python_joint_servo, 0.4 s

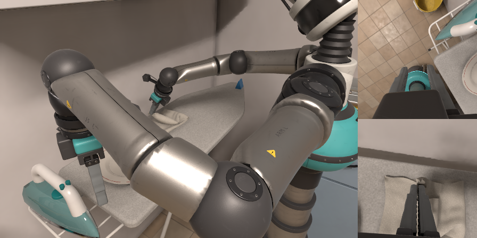R joints 80 9 -90 63 -130 73 59, 611 -28 951, 54 -13 -83, -1 -99 14, 2. L joints 106 92 -85 98 92 -111 70, 292 472 1098, 1 0 -100, 90 -45 0, 36. Torso joints 278. Camera -26 641 1435, 52 -70 -50, -81 -58 -3
right.servo_j([1.404, 0.163, -1.572, 1.098, -2.272, 1.269, 1.030])
right.gripper.move(0.002)
left.servo_j([1.857, 1.597, -1.484, 1.703, 1.609, -1.936, 1.220])
left.gripper.move(0.036)
torso.move(0.278)

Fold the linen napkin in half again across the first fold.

right.servo_j([1.372, 0.047, -1.583, 0.949, -2.288, 1.225, 1.023])
right.gripper.move(0.000)
left.servo_j([1.857, 1.597, -1.484, 1.704, 1.610, -1.936, 1.222])
